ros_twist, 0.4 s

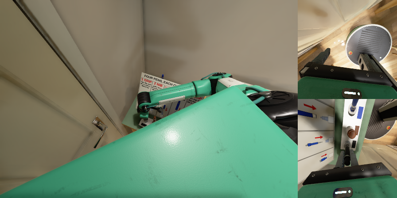R 397 -141 918, 0 0 -100, -86 51 0, 17. L 130 289 706, 0 0 -100, 0 -100 0, 110. Base. Head -26 60. Camera 112 -29 1673, 45 -22 -87, -43 -90 0

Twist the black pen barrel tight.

right_twist: {linear: {x: 0.003, y: 0.001, z: 0.000}, angular: {x: 0.00, y: 0.00, z: 0.00}}
right_gripper: {position: 0.037}
left_twist: {linear: {x: 0.000, y: 0.000, z: 0.000}, angular: {x: 0.00, y: 0.00, z: 0.00}}
left_gripper: {position: 0.110}
cmd_vel: {linear: {x: 0.000, y: 0.000}, angular: {z: 0.000}}
head: {pan: 0.00, tilt: 0.00}
